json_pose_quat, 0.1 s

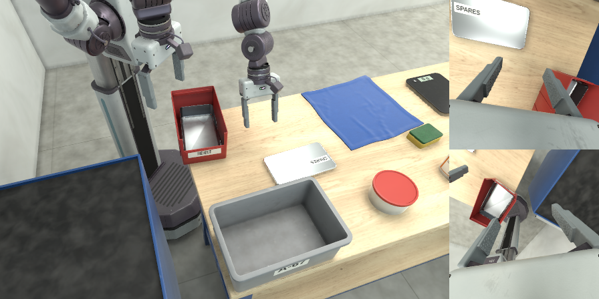R 407 -314 351, 0 0 -100, 0 -100 0, 104. L 571 -99 135, 23 -25 -94, -71 -70 1, 80. Camera 794 -774 804, -30 59 -75, 89 46 0
{"right": {"position": [0.407, -0.314, 0.351], "rotation": [0.001, -1.000, 0.000, 0.000], "gripper": 0.104}, "left": {"position": [0.571, -0.099, 0.135], "rotation": [0.070, 0.908, -0.381, 0.157], "gripper": 0.080}}

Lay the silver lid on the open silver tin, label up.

{"right": {"position": [0.408, -0.314, 0.351]}, "left": {"position": [0.630, -0.092, 0.105], "rotation": [0.075, 0.910, -0.368, 0.179]}}
